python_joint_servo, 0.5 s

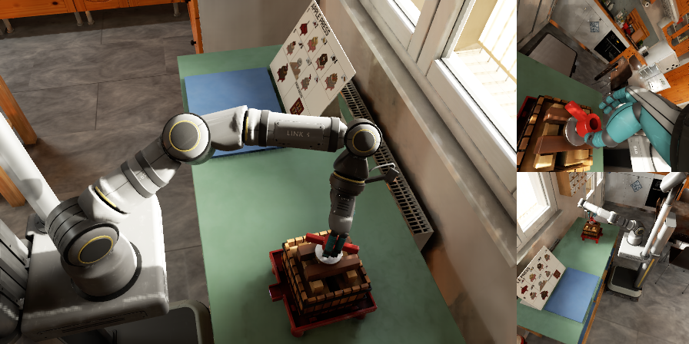R joints -28 62 -68 54 19 99 97, 532 -88 270, -5 2 -100, -51 -86 1, 49, tips 13 9 104, 18 70 105, 3 70 105. Torso joints 586. Base. Camera 290 -447 987, 14 61 -78, 98 -22 1
arm.servo_j([-0.494, 1.088, -1.183, 0.937, 0.323, 1.734, 1.685])
arm.gripper.move(0.049)
arm.move_thumb(0.013, 0.009, 0.104)
arm.move_index(0.018, 0.070, 0.105)
arm.move_middle(0.003, 0.070, 0.105)
torso.move(0.586)
base.move(0.000, 0.000, 0.000)

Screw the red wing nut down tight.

arm.servo_j([-0.609, 0.983, -1.205, 1.128, 0.260, 1.545, 1.465])
